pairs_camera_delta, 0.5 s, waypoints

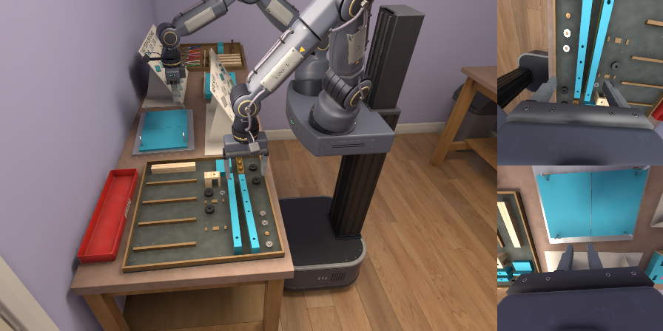R -275 -260 1196, -3 79 62, -19 -61 77, 26. L -8 20 899, 0 78 63, -99 10 -12, 90. Base. Camera 713, 0 -78 -62

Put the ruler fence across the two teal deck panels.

R: position x=+16 y=+16 z=-6 rotation rx=+0.2 ry=-25.0 rz=-21.2 | L: position x=+0 y=+0 z=+0
